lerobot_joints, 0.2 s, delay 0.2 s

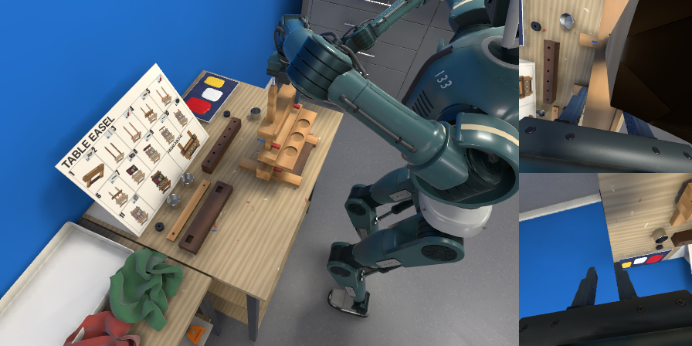R joints 85 75 -115 127 24 -50 -100, 456 -306 147, 68 1 -74, -1 100 0, 28. L joints 116 3 -120 84 121 -67 -22, 458 -26 247, 0 0 -100, -100 -1 0, 54. Torso joints 422. Base. Camera 248 690 921, 21 -53 -82, -92 -39 1
{"right_j1.pos": 85.2, "right_j2.pos": 75.3, "right_j3.pos": -114.8, "right_j4.pos": 126.8, "right_j5.pos": 24.1, "right_j6.pos": -50.2, "right_j7.pos": -99.7, "right_grip.pos": 25, "left_j1.pos": 115.6, "left_j2.pos": 2.8, "left_j3.pos": -120.4, "left_j4.pos": 83.6, "left_j5.pos": 121.3, "left_j6.pos": -67.2, "left_j7.pos": -22.0, "left_grip.pos": 49, "t1.pos": 422.4, "forward.pos": 0.0, "left.pos": 0.0, "turn_left.pos": 0.0}

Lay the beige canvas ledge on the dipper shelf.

{"right_j1.pos": 85.2, "right_j2.pos": 75.3, "right_j3.pos": -114.8, "right_j4.pos": 126.8, "right_j5.pos": 24.0, "right_j6.pos": -50.2, "right_j7.pos": -99.7, "right_grip.pos": 25, "left_j1.pos": 114.5, "left_j2.pos": 2.6, "left_j3.pos": -120.9, "left_j4.pos": 83.6, "left_j5.pos": 120.3, "left_j6.pos": -66.3, "left_j7.pos": -21.6, "left_grip.pos": 40, "t1.pos": 422.4, "forward.pos": -0.1, "left.pos": 0.0, "turn_left.pos": 0.0}
